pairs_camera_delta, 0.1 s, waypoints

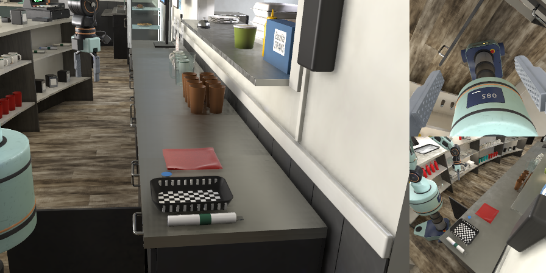R -392 -203 1452, -4 94 34, 81 23 -53, 80. Camera 642, 4 -94 -34

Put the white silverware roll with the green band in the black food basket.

position x=+0 y=+12 z=+5
